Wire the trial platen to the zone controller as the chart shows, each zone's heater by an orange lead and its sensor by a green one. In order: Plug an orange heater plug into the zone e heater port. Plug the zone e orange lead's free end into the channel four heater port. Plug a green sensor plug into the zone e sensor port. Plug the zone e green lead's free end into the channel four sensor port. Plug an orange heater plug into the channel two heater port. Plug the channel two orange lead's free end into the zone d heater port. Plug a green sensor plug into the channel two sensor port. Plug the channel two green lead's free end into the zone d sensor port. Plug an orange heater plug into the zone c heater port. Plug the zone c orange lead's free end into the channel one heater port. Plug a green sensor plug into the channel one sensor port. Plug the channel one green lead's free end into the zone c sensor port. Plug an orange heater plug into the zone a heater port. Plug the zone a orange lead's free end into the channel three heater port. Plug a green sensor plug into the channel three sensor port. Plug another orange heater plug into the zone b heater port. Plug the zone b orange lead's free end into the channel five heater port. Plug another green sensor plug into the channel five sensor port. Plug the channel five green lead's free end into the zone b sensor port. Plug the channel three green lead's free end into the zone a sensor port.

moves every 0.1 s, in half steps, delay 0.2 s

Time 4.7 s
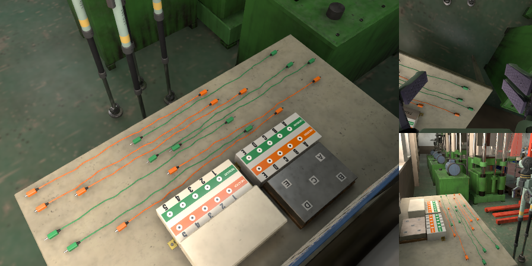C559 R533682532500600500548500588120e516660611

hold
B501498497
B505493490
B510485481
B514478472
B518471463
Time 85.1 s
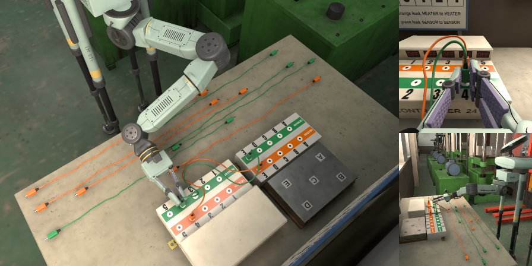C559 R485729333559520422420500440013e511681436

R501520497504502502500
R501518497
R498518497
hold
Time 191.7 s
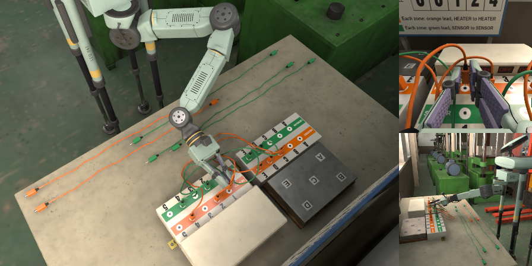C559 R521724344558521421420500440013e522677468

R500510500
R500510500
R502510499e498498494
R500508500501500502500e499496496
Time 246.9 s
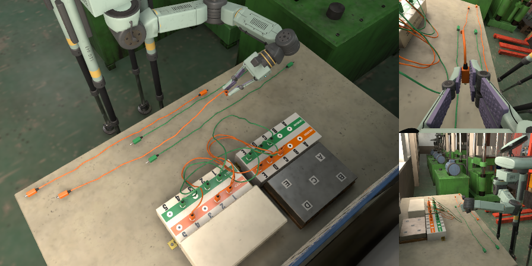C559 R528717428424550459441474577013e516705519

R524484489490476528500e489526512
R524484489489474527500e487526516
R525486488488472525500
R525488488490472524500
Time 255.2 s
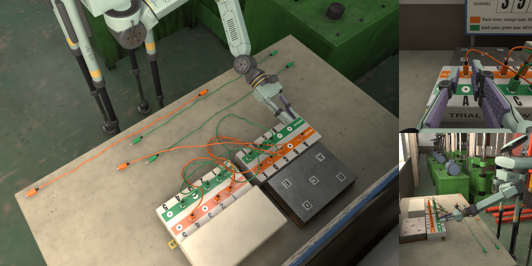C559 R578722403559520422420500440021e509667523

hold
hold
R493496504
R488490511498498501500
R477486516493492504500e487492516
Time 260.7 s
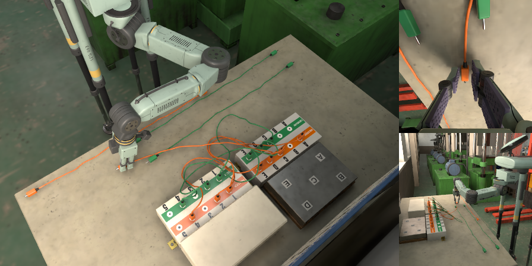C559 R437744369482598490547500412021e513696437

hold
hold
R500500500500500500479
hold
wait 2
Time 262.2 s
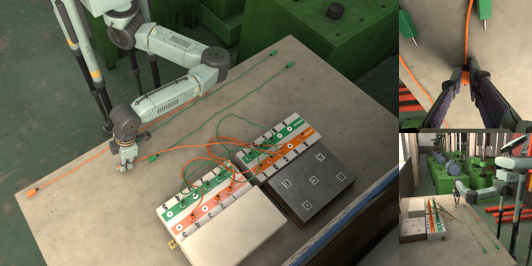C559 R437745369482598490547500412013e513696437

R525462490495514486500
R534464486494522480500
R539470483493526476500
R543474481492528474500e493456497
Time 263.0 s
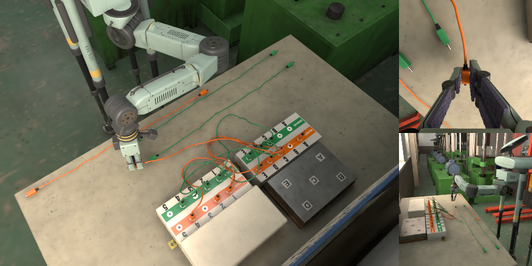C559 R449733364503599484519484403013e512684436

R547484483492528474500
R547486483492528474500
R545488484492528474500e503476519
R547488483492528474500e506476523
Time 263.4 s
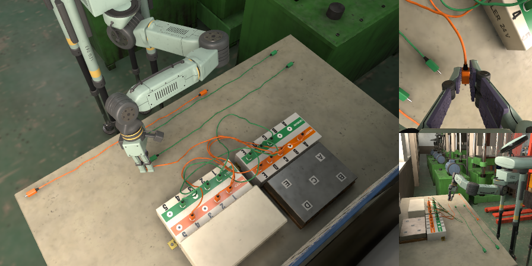C559 R459730360518596477495478403013e512679438

R548488485492528474500e507480524
R543488485489524473500
R539490486488524472500
R531490489488522472500
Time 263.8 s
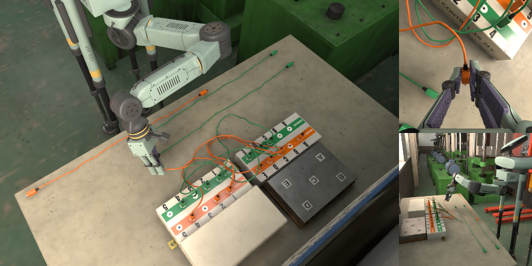C559 R469727357530590467471476407013e513675442

R529492490487520470500
R524492493484520470500
R521492495484518470500
R517492496485516467500
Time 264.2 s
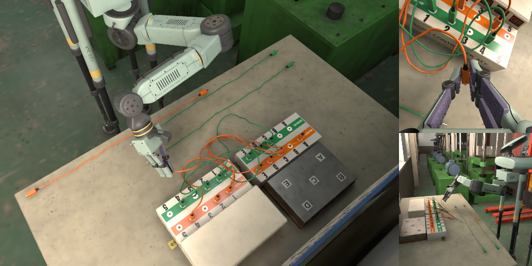C559 R476725354541578454452476416013e514671446

R512492497485514467500e499496503
R509492496486514468500e506514501
R511492498486514468500e504510499
R509494499485512467500e499496498
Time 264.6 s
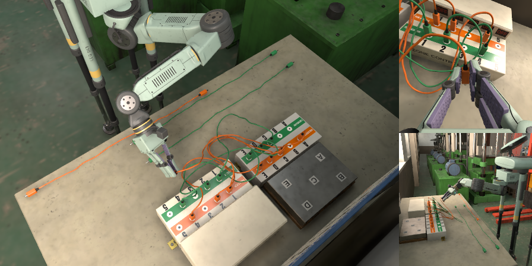C559 R479724354552561440437480425013e514669449

R506496498485512467500e494488494
R505498497485512467500
R507496496485512467500e500508493
R510502491486512468500e508530494
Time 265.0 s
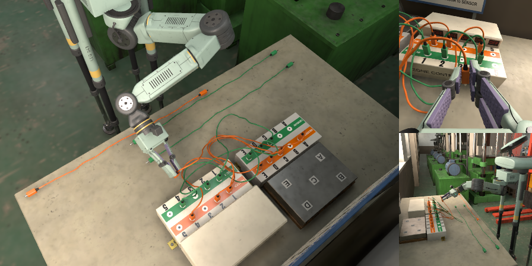C559 R481722353558541429426489433013e514669448

R519506485489510473500e507526496
R528512474493506483500
R534514465
R537512458
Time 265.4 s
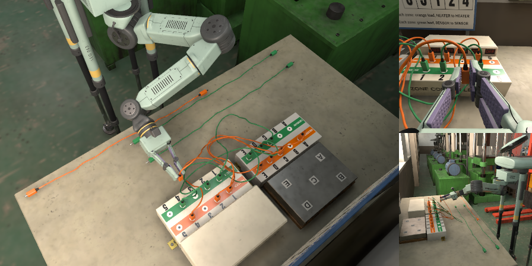C559 R484723350559522422420500440013e515673447

R536508457
R534502458
R535500459
R536498461
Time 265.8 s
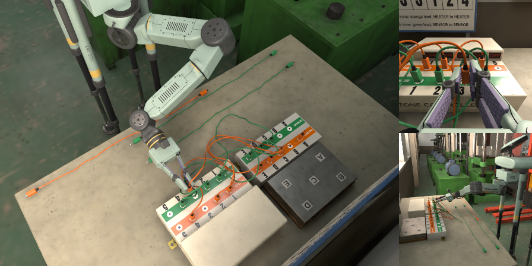C559 R491725342559521422420500440013e515675446

R535498462
R529496468
R526496475e496496498
R519496485e497494499
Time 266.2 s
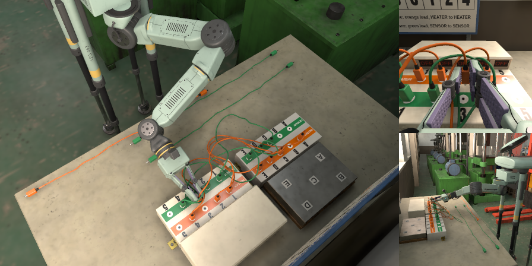C559 R499725333559521422420500440013e515676446

R512496492
hold
hold
hold
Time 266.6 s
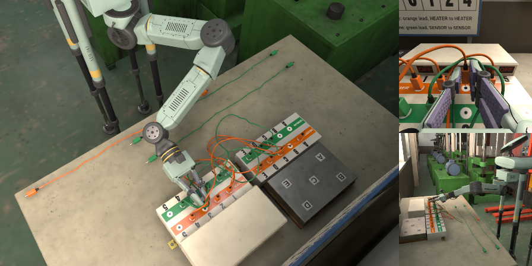C559 R502724330559521422420500440013e515675446

R501504497499500498500
R499508496
R501510497
R501510497
R502510499
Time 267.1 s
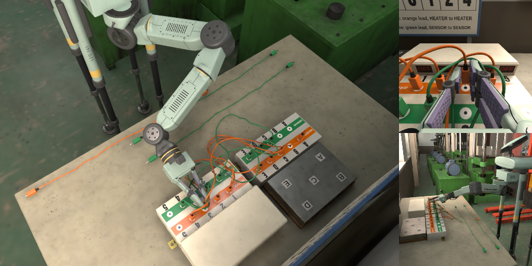C559 R502725330559520422420500440013e515676445

R499510498
R500508500
R500506500
hold
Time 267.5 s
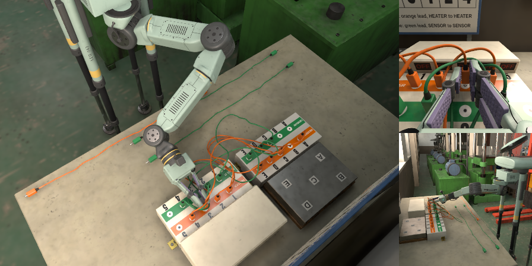C559 R502727330559520422420500440013e515678445

R500504500
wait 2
R500506500501500502500
R500510500
R499512498
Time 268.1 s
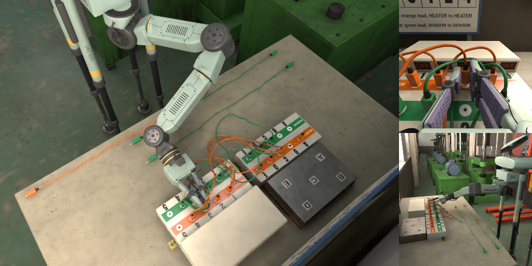C559 R502728330559519421420500440013e515678444

R499514498504500502500
R499518498
R499520498
R499522498505502504500
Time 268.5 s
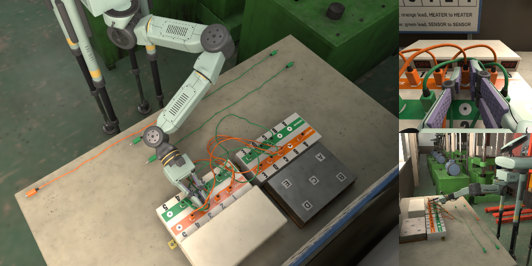C559 R502728330559520422420500440013e515679444

R497520499
hold
R497520499505500504500
hold
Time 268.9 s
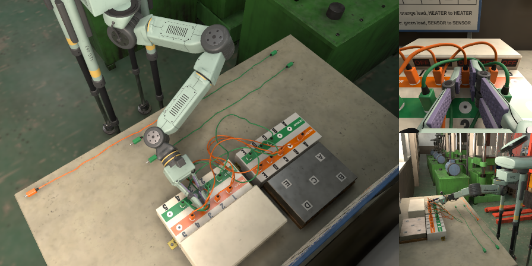C559 R502729330559520422420500440013e515680444

hold
R497514499502502503500
R499506498501502502500
R499500498
R499496498
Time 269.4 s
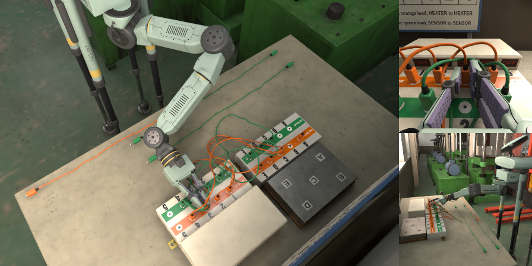C559 R502729330559519422420500440013e515680444

R499494498500500500500
hold
hold
R497496499499500498515
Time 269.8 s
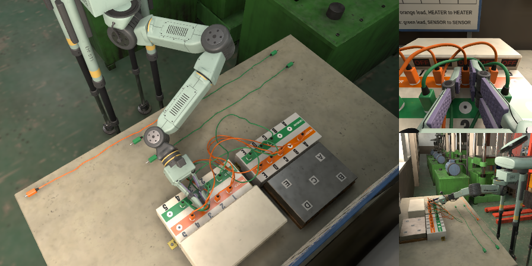C559 R503729330559520422420500440013e515679444

R498498501499500498508
hold
hold
hold
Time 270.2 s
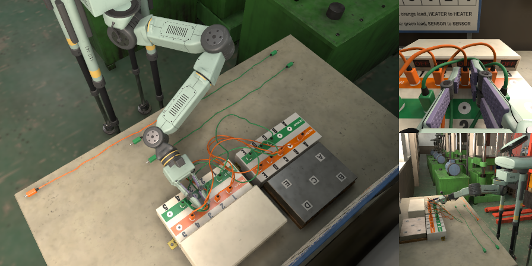C559 R502729330559520422420500440020e515679444

hold
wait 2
R496500505
R491498511
R481492525
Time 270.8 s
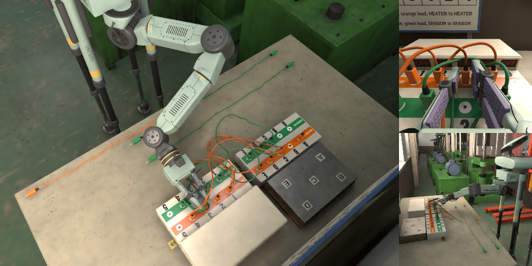C559 R502729330559520422420500440021e515679444

R472484538e502480513
R469474540e501472516
R473470535e500474514
R481476525500500500500e501482512
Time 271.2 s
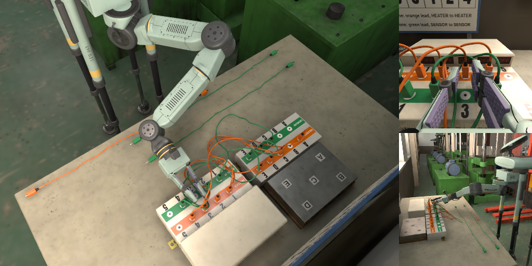C559 R498726336559520422420500440021e515677446

R488484515e500488507
R496494505
hold
hold
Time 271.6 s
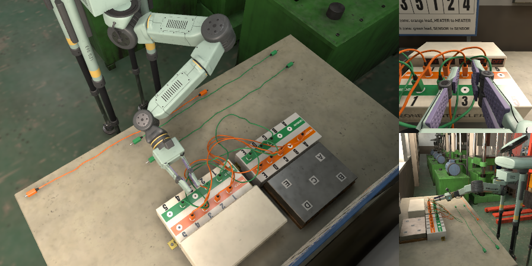C559 R494722341559520421420500440021e515673448

hold
R496496505500500500505
R493492512
R488484522
R486478533
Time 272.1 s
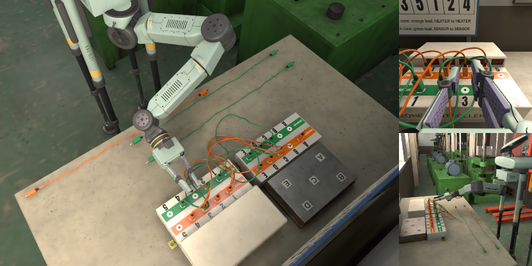C559 R494722341559520421420500440021e515673449

R493474543e511496538
R505476547e519512553
R520480547e520506561
R533484545
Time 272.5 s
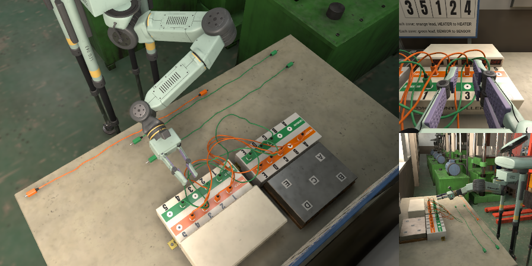C559 R491717348559520421420500440026e516671453

R543486536500500500500
R552492530
R555494521501500502500e511512567
R557498512e514534560
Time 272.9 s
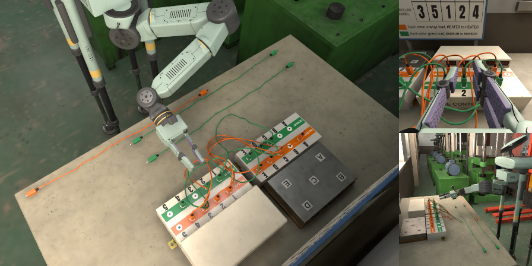C559 R498714357559520421420500440026e520670467

R552510494e511536534
R544526483
R525540480
R513550487
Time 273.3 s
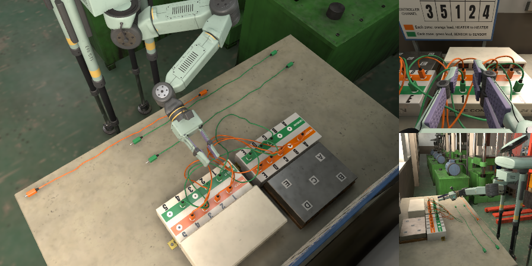C559 R509714360558521422420500440026e522674479

R508550487
R510546486
R508532487
R506520491
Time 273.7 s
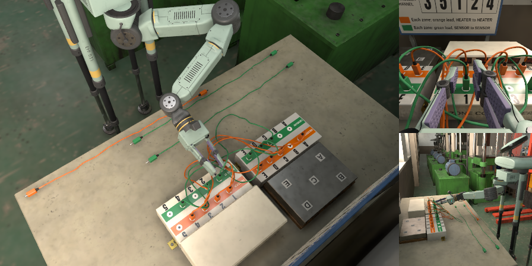C559 R513723356558521422420500440026e523682476

hold
hold
hold
R500500500
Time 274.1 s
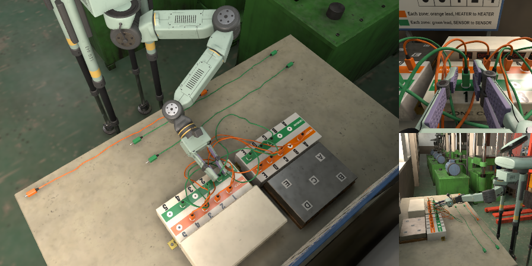C559 R515728354558521422420500440026e524685475

hold
R501504497
R501506497
R501506497
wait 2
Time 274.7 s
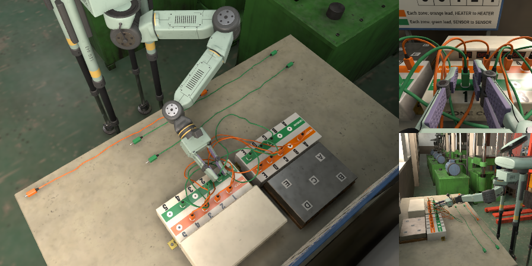C559 R515729354558521421420500440026e524686474

hold
R502500499500500500474
hold
R500500500
hold
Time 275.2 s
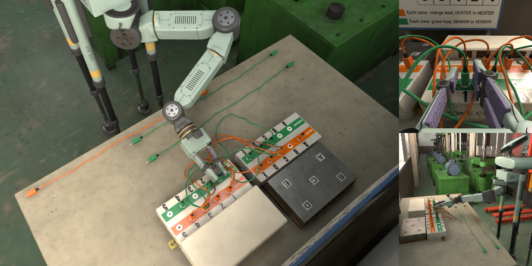C559 R515729353558521421420500440023e524686474

hold
hold
hold
hold
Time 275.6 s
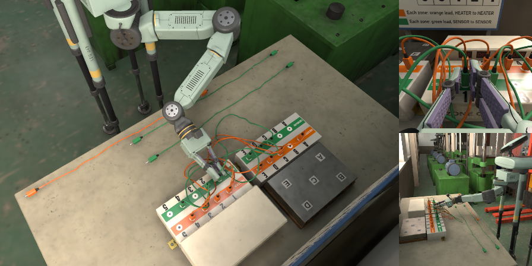C559 R515729353558521421420500440013e524686474

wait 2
R500504500
R500506500503500501500
R500510500
R500514500504500502500
R502518499
